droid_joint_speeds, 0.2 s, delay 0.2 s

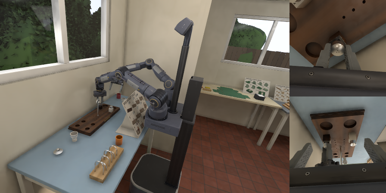R joints 14 59 28 62 -10 64 -88, 608 -94 176, -5 57 -82, -100 -8 0, 107. L joints -11 73 -5 46 -16 65 -20, 652 92 90, 1 -1 -100, 60 80 0, 28. Torso joints 598. Base. Camera -174 1153 721, 31 -87 -37, -92 -38 11

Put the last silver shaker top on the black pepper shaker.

[0.00, 0.00, 0.00, 0.00, 0.00, 0.00, 0.00, 0.02, 0.10, -0.01, 0.24, 0.00, -0.21, 0.03, -1.25, 1.00, 0.000, 0.000, 0.000, 0.00]
